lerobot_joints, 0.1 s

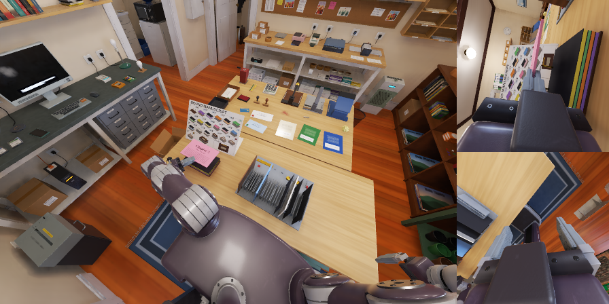R joints 50 10 20 121 0 28 -16, 255 -417 307, 1 -1 -100, -56 -83 0, 94. L joints 81 107 -1 51 -108 -98 -66, 326 513 118, 88 -48 1, 0 -2 -100, 4. Torso joints 903. Base. Head 33 54. Camera 2 41 916, 50 32 -81, 54 -84 0
{"right_j1.pos": 49.8, "right_j2.pos": 10.0, "right_j3.pos": 19.7, "right_j4.pos": 121.2, "right_j5.pos": 0.2, "right_j6.pos": 28.5, "right_j7.pos": -16.1, "right_grip.pos": 100, "left_j1.pos": 80.7, "left_j2.pos": 106.6, "left_j3.pos": -1.4, "left_j4.pos": 51.1, "left_j5.pos": -107.7, "left_j6.pos": -98.0, "left_j7.pos": -66.4, "left_grip.pos": 5, "t1.pos": 903.3, "forward.pos": 0.0, "left.pos": 0.0, "turn_left.pos": 0.0, "pan.pos": 32.9, "tilt.pos": 53.7}

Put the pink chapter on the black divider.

{"right_j1.pos": 49.9, "right_j2.pos": 10.0, "right_j3.pos": 19.7, "right_j4.pos": 121.2, "right_j5.pos": 0.3, "right_j6.pos": 28.5, "right_j7.pos": -16.1, "right_grip.pos": 100, "left_j1.pos": 80.9, "left_j2.pos": 112.5, "left_j3.pos": -2.7, "left_j4.pos": 45.0, "left_j5.pos": -106.9, "left_j6.pos": -98.4, "left_j7.pos": -64.8, "left_grip.pos": 0, "t1.pos": 903.3, "forward.pos": 0.1, "left.pos": -0.1, "turn_left.pos": 0.0, "pan.pos": 32.8, "tilt.pos": 53.7}
